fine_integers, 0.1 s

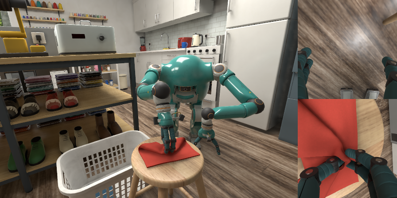R 827 -68 483, 34 15 -93, 83 41 37, 0, tips 0 -13 144, 12 4 146, -12 3 146. L 515 120 280, 0 0 -100, 0 -100 0, 126, tips 0 75 145, 12 -74 147, -12 -74 147. Camera 1347 -17 847, -93 -22 -28, -21 98 -4
82715,-6808,48303,15237,24567,4650,0,0,-1251,14441,1151,395,14551,-1152,258,14597,51501,11975,28024,31408,3,4,12610,0,7515,14544,1152,-7409,14653,-1151,-7409,14653

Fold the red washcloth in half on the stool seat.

82691,-6759,48307,15237,24545,4662,2489,0,-2252,14541,1151,2195,14651,-1152,2158,14597,51501,11976,28018,31407,4,3,12610,0,7516,14543,1151,-7410,14652,-1152,-7410,14652
